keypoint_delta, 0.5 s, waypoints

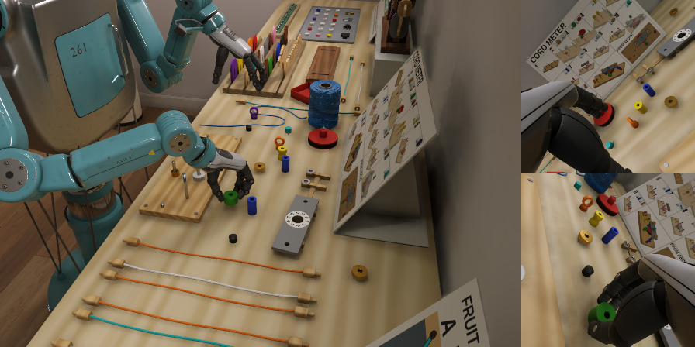R -76 610 758, 1 100 0, 89 -1 46, 23, tips 15 27 124, 22 64 125, 4 66 125. L -64 462 1020, 0 100 0, -95 0 31, 96, tips 15 12 123, 21 -106 124, 4 -106 125. Base. Camera 643, -1 59 81, 100 1 0

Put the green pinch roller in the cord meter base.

R490436509512500506486500493t501509498i499495498m500496499 B500500500
